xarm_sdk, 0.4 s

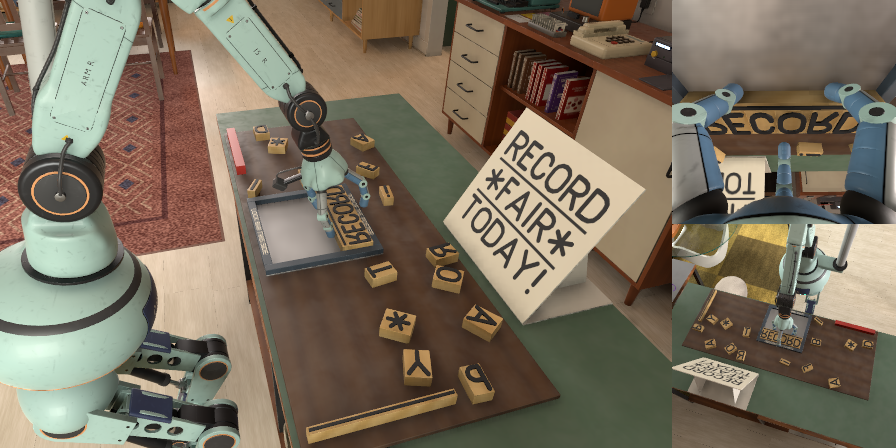R 432 13 837, 26 1 -97, 49 86 14, 101, tips 0 -59 147, 51 28 146, -50 29 146. Base. Camera 192 -799 1435, 23 77 -60, 96 -28 0
arm.set_servo_cartesian([432.4, 12.7, 836.8, 172.0, 12.9, 148.8])
arm.set_gripper_position(602)
arm.move_thumb(0.0, -58.7, 146.8)
arm.move_index(51.2, 28.2, 146.4)
arm.move_middle(-49.9, 29.2, 146.3)
base.move(0.0, 0.0, 0.0)

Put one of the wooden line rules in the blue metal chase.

arm.set_servo_cartesian([429.3, 7.2, 865.6, 172.2, 12.8, 147.7])
arm.set_gripper_position(599)
arm.move_thumb(0.0, -58.1, 146.0)
arm.move_index(50.5, 29.0, 147.0)
arm.move_middle(-50.3, 29.5, 146.7)
base.move(0.0, 0.1, 0.0)
